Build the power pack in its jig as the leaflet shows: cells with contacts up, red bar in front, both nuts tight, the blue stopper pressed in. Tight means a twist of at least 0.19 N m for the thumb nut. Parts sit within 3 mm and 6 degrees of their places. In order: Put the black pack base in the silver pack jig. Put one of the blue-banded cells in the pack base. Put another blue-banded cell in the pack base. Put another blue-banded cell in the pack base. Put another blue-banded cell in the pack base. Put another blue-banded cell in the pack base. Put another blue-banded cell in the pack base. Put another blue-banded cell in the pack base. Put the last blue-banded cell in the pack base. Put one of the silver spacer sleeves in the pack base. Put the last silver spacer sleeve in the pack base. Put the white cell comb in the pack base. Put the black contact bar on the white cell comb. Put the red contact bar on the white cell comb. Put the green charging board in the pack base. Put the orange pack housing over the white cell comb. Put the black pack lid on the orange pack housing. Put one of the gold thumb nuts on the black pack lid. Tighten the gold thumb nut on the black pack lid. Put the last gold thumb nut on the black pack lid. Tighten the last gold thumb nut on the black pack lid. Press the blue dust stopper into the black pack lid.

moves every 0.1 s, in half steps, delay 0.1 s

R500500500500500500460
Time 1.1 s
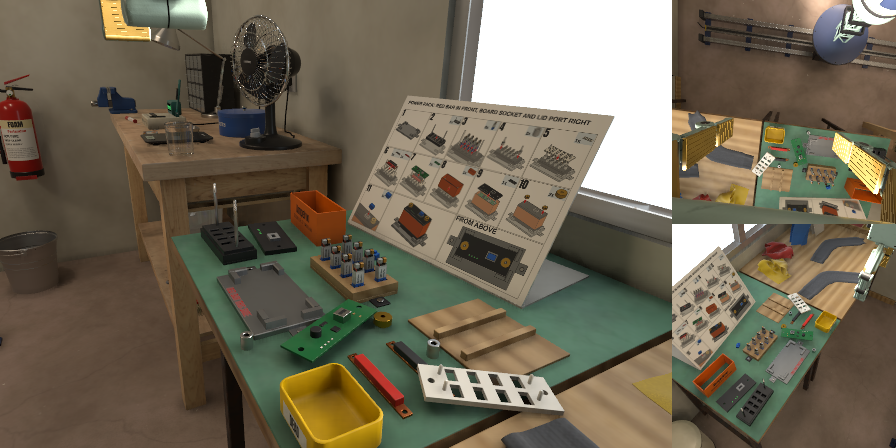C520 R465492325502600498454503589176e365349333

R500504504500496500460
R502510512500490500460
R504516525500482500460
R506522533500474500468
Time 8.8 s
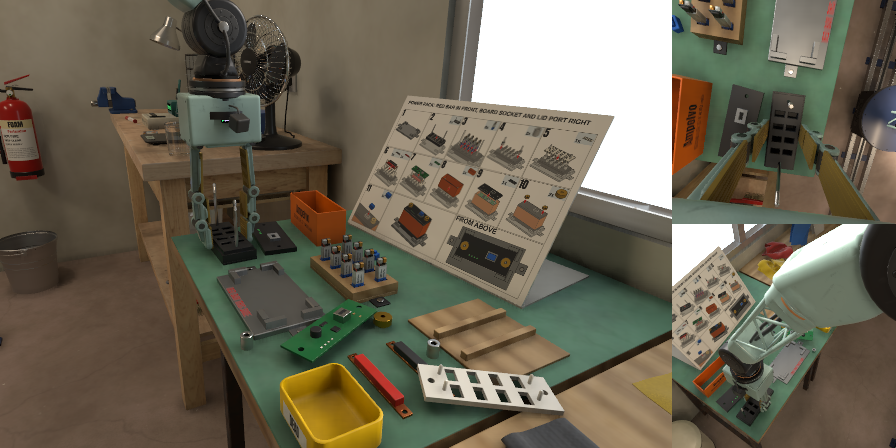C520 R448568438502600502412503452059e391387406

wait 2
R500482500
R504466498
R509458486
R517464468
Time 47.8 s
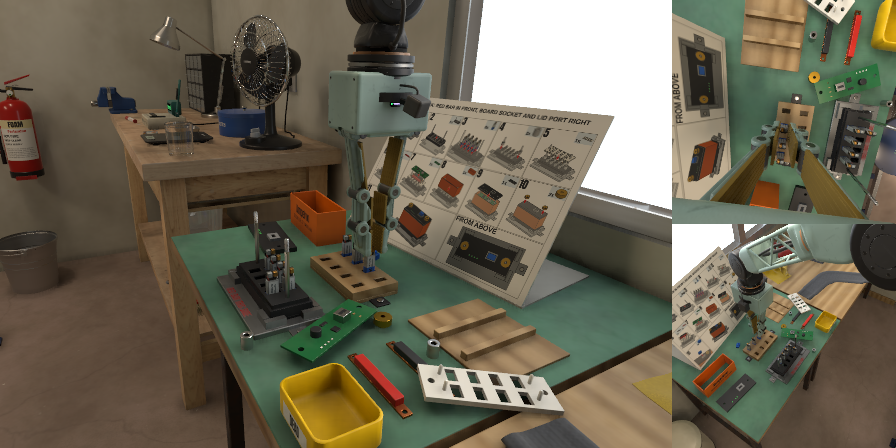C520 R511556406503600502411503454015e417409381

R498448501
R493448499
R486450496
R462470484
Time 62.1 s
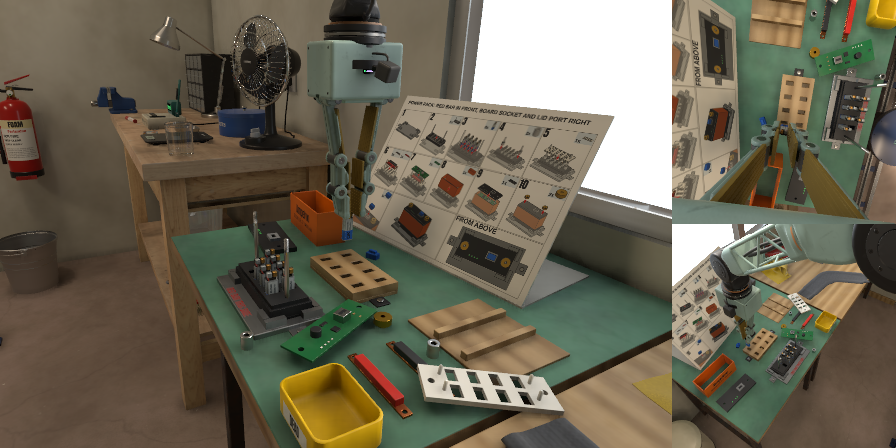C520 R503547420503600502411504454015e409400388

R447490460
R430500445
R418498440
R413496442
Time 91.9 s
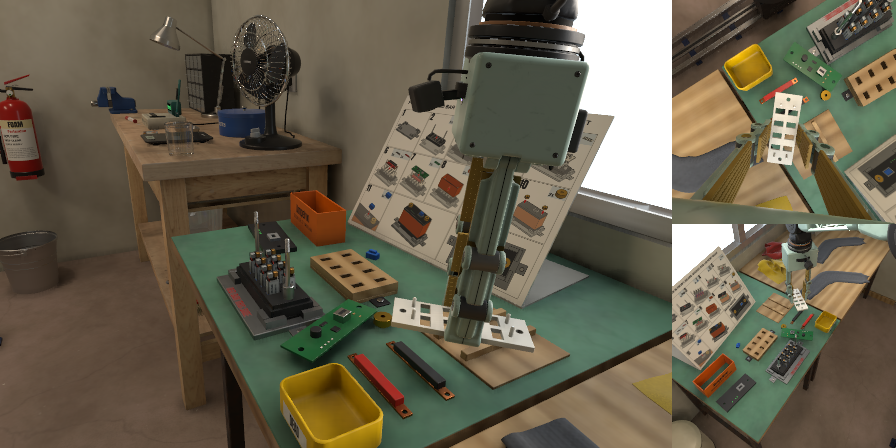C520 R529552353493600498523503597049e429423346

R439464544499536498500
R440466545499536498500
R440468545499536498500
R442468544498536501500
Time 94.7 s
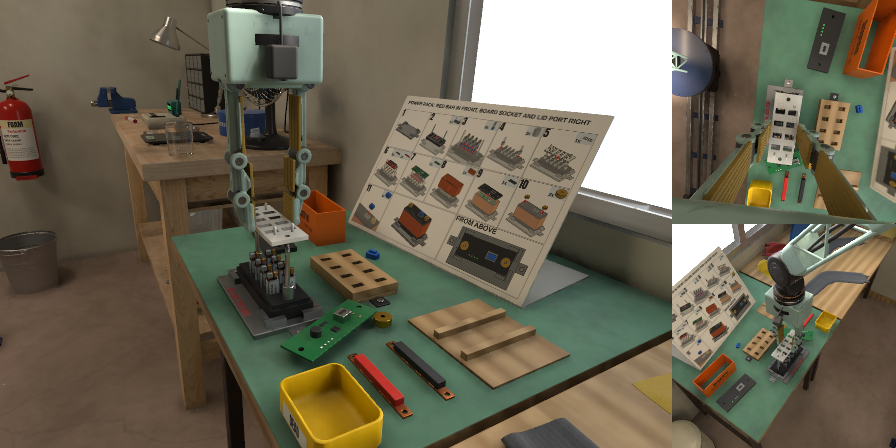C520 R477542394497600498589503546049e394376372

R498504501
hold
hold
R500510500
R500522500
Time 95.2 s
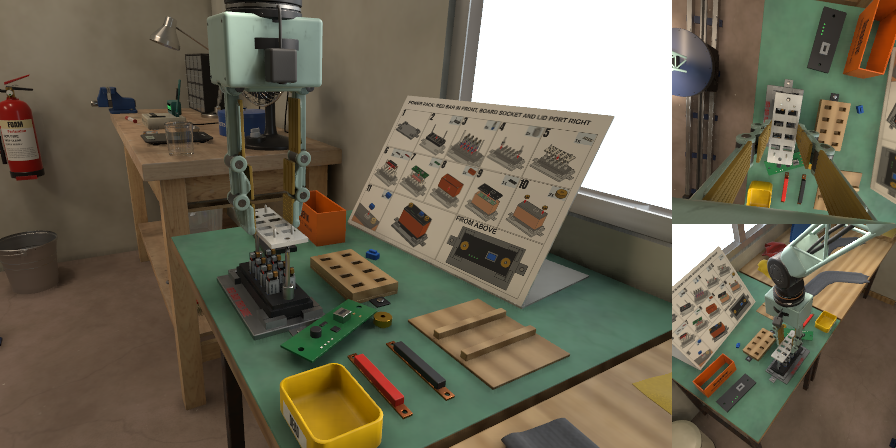C520 R477543394498600498589503546049e394376372

R502530499
R500528500
R498526501
R500528500
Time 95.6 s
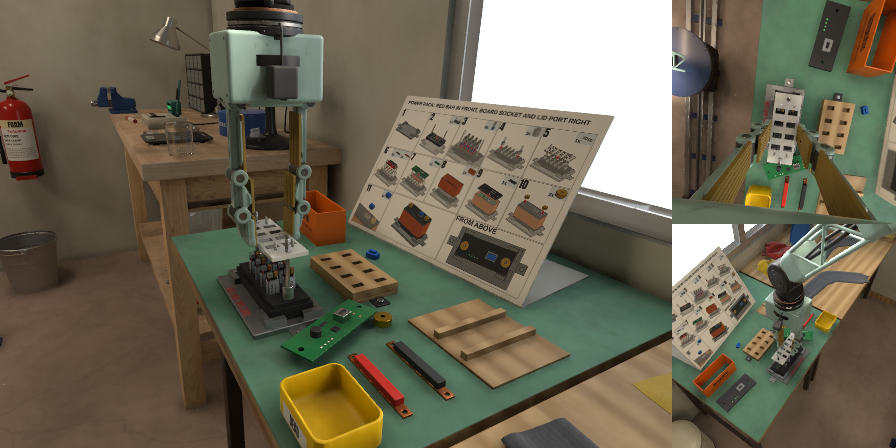C520 R477548394497600498589503546049e397379373

R500526500
R500524500
hold
R500504500
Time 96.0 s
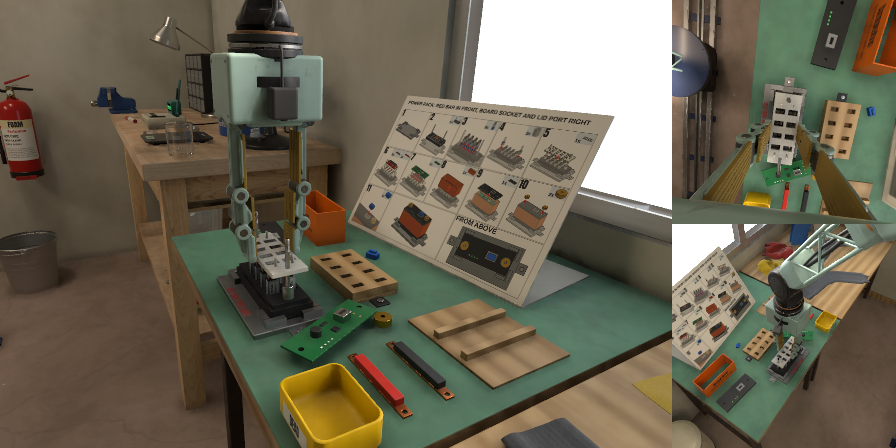C520 R477554394497600498589503546049e400382373

hold
hold
R500502500
R500504500
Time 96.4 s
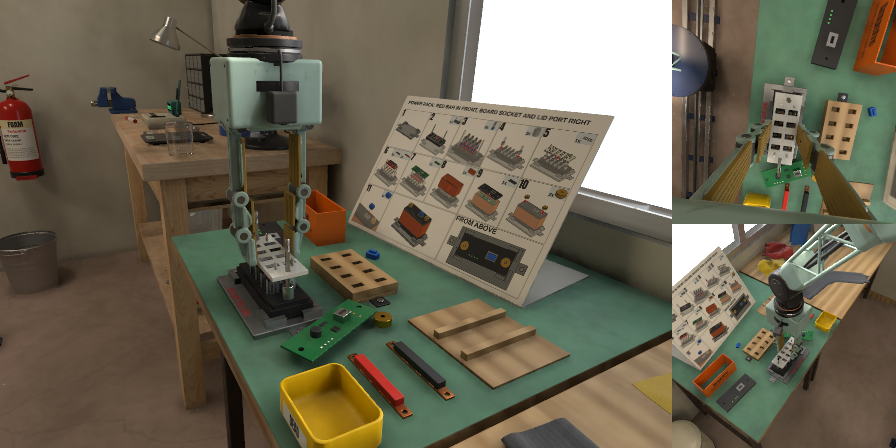C520 R477554394497600498589503546049e400382373

R500508500
R500508500
R500506500
R500506500
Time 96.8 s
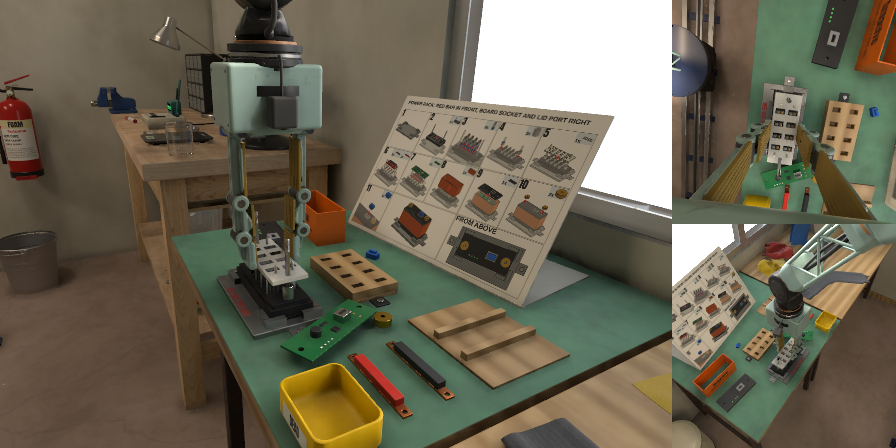C520 R477556394497600498589503546049e400383373

hold
hold
hold
R500504500
R500510500
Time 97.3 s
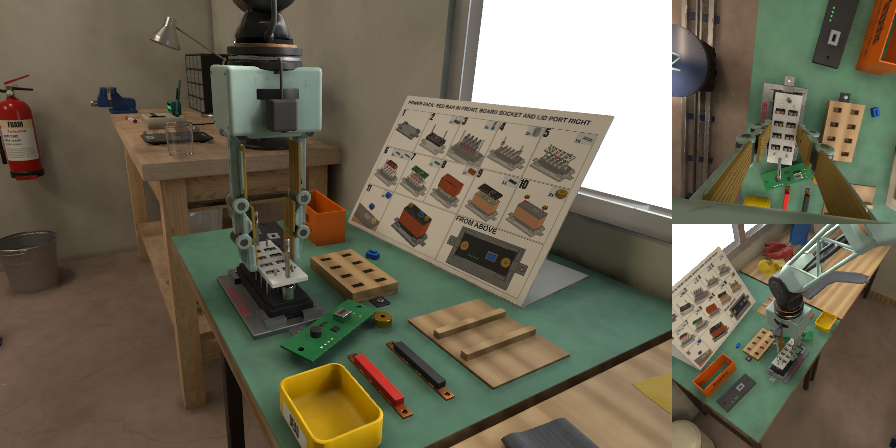C520 R477557394497600498589503546049e401384373

R500512500
R500512500
hold
hold
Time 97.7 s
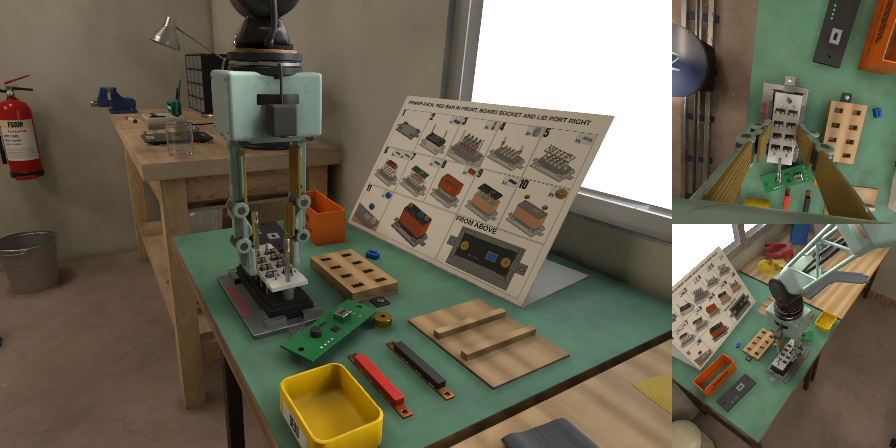C520 R477558394497600498589503546049e402385374

R500506500
R500502500500502500515
R500502500500502500511
hold
R500500500
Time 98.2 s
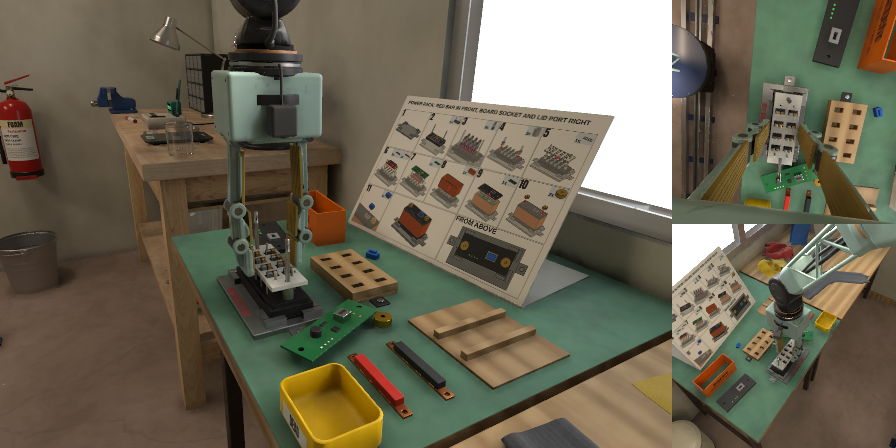C520 R477558394497600498589503545060e402385374

hold
hold
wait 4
R500484500
R500466500
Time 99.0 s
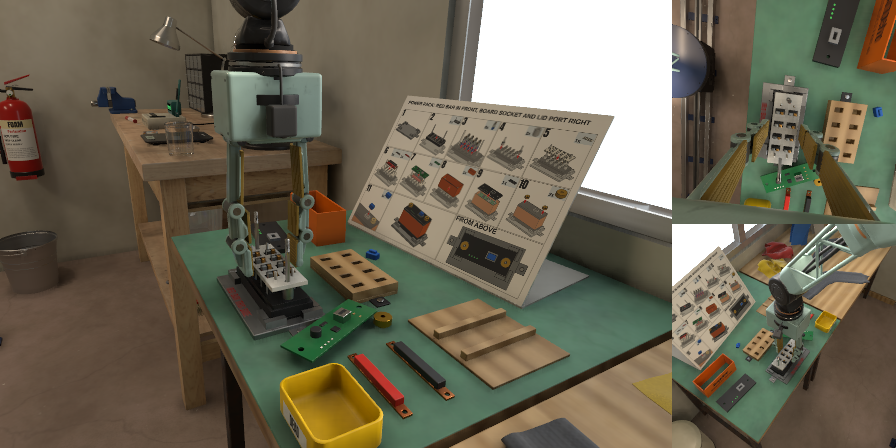C520 R477558394497600498589503545060e402385374

R498448501
R498440501
R500438500
R504438495500500500485
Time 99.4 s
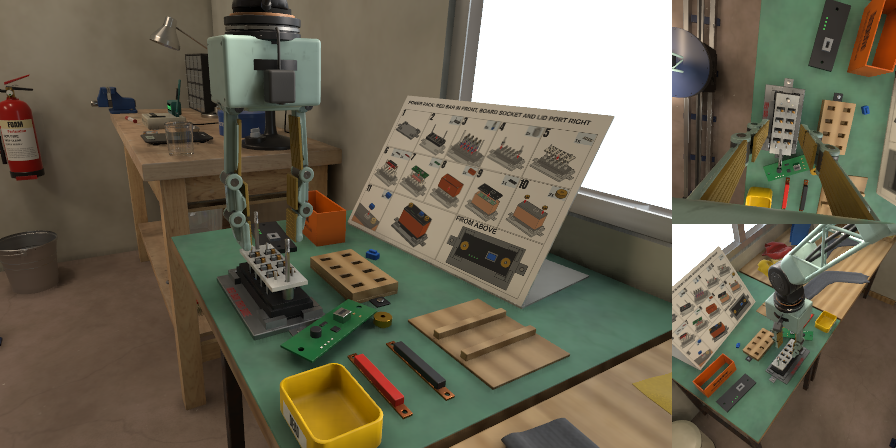C520 R476547394498600498589503545060e397379373

R521456480
R540474460
R558494444
R565506436499500503471
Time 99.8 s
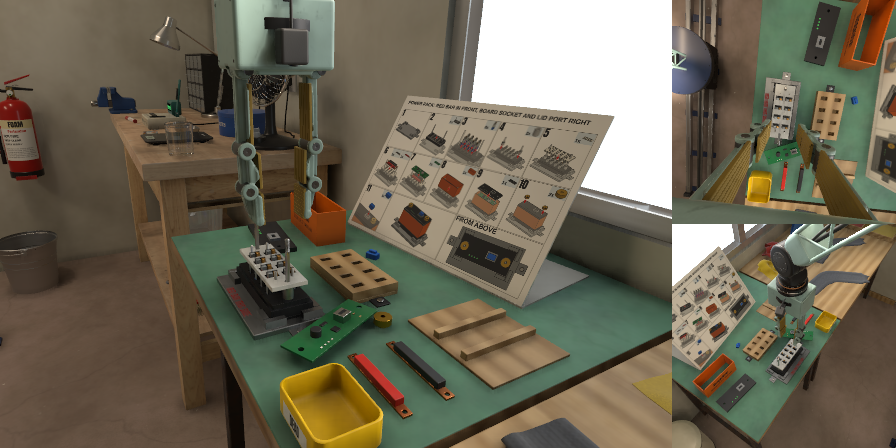C520 R482538389498600498589503545045e394375369

R570510431
R573516434499500498500
R575524437
R575532442
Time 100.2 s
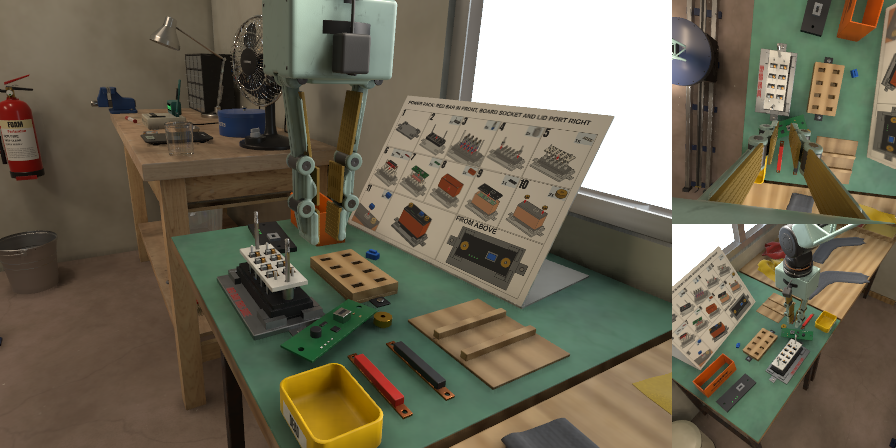C520 R497540375496600499589504545022e403383361

R576540443
R575542444498498496500
R571544446
R565542452
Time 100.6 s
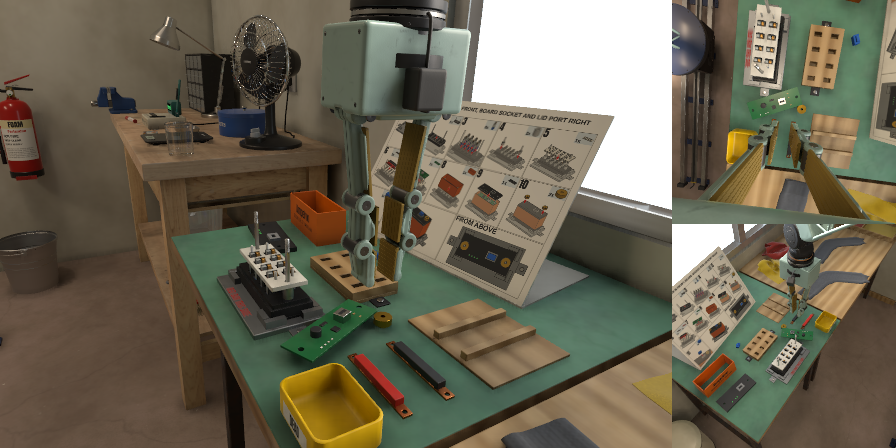C520 R513548363495600498589505546022e414397354

R550538462
R539538475
R522538486
R511540494
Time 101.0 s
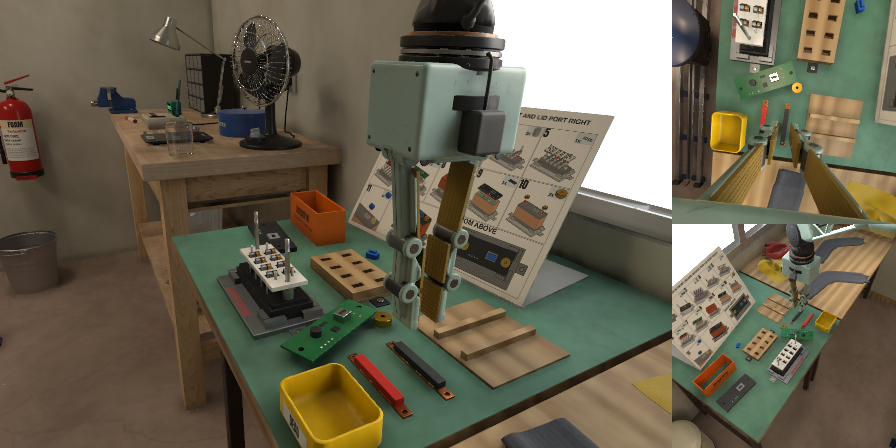C520 R523556355496600498589505546022e422409349

R502534499
R501530502
R501518502
hold
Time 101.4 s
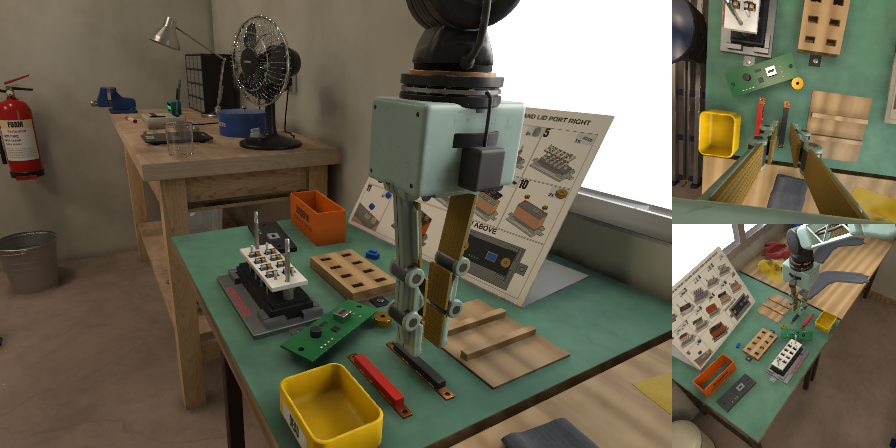C520 R523563355497600498589504546022e424414349

hold
hold
hold
R498506501
R497514499
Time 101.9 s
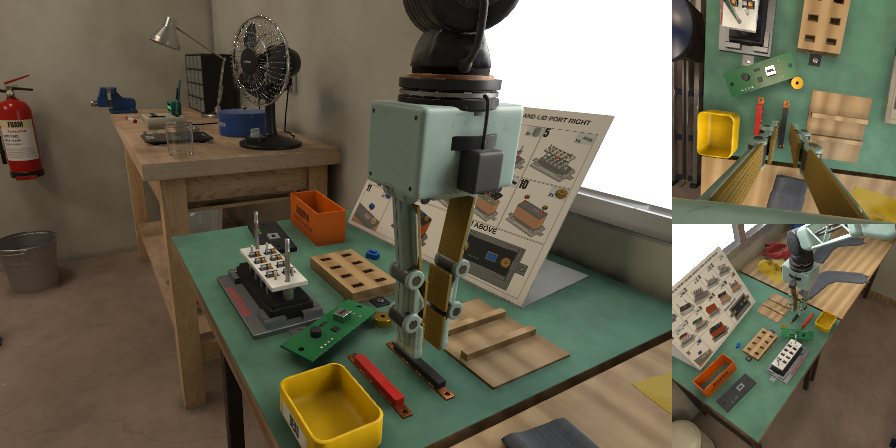C520 R523563355497600498589503546022e424414349

R497518499
R497518499
R498516501
R500514500
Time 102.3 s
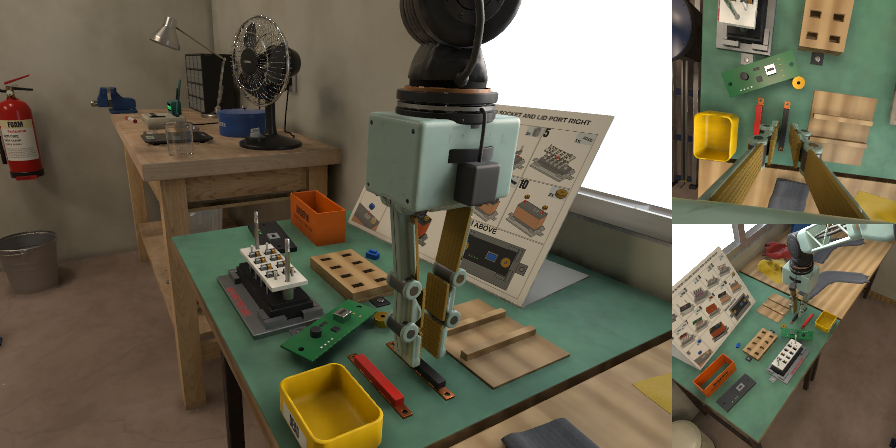C520 R523566355497600498589503546022e425415349

R500508500
hold
hold
R500500500500500500478
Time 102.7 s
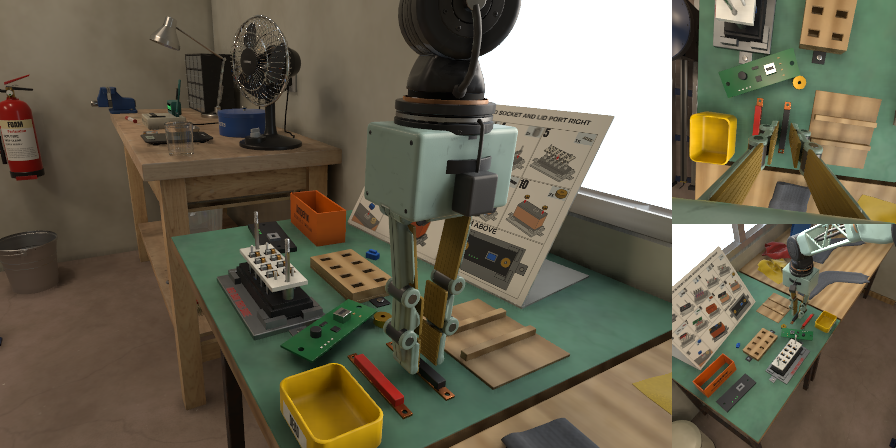C520 R523568355497600498589503546022e426416349

hold
hold
hold
hold
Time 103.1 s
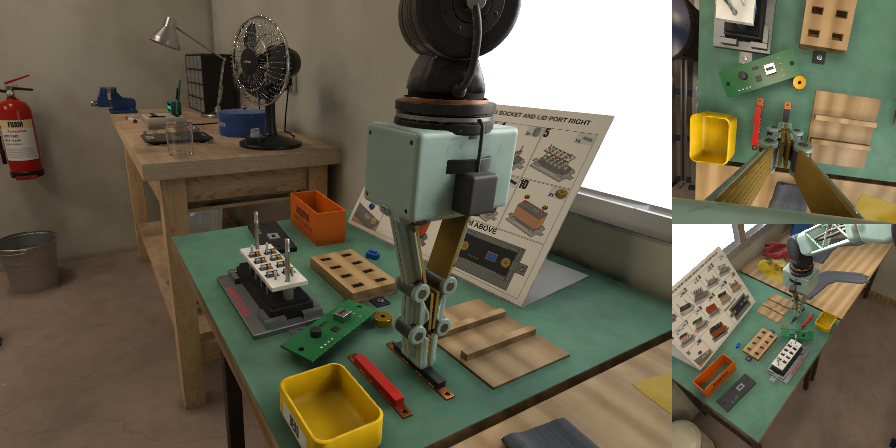C520 R523568355497600498589503546000e426416349

hold
R500482500
R498464501
R496448505
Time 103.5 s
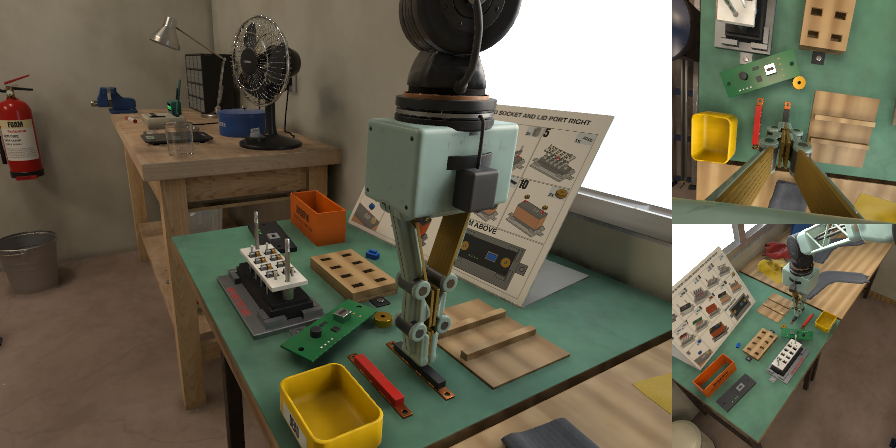C520 R523566355497600498589503546000e425416349

R490448512
R476456531
R462466552
R449474570
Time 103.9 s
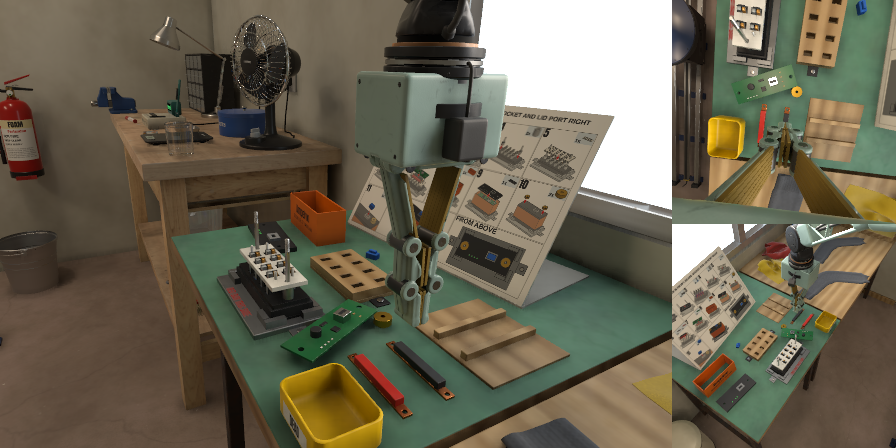C520 R519556360498600498589503546000e421407351

R445476579
R440476582
R438476583
R436476584
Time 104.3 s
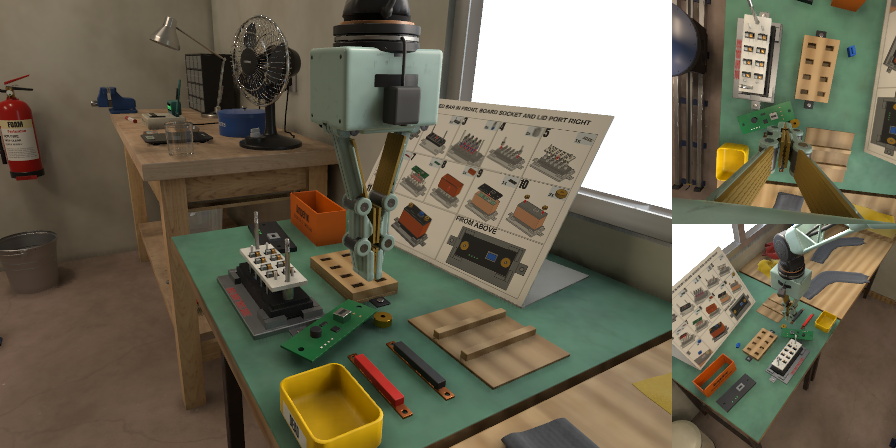C520 R507551376499600497589502546000e413397360

R436474584
R430478576
R421484560
R422492532
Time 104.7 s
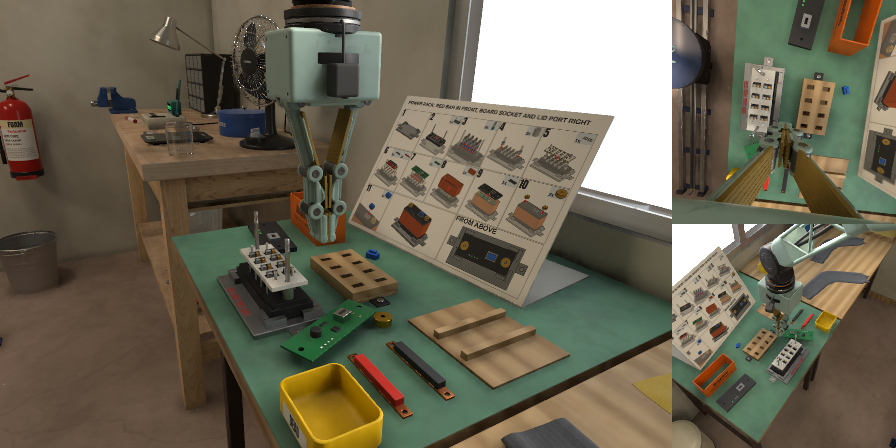C520 R493546393499600497589502546000e404387371

R430500508
R451508497
R473516496
R490520498
